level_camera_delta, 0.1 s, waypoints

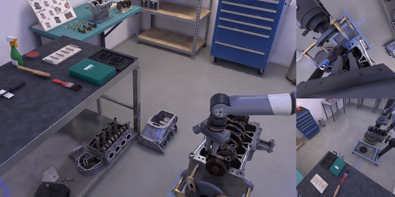R 264 848 808, 0 100 0, -63 0 77, 22. Base. Camera 1864, 1 60 80, 100 -2 0

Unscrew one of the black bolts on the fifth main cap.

R499500500500505500500 B500500500
